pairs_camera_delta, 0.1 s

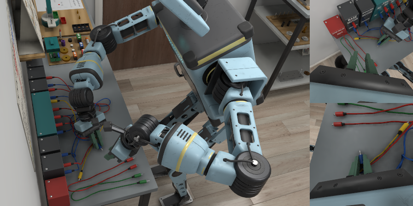R -223 163 1323, 23 88 41, -71 44 -55, 12. L -147 166 1112, -56 43 71, 37 -63 68, 23. Base. Camera 1110, 13 -68 -72

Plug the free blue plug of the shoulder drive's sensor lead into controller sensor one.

R: position x=+0 y=+0 z=+0 grip=-12 | L: position x=+0 y=+0 z=+0
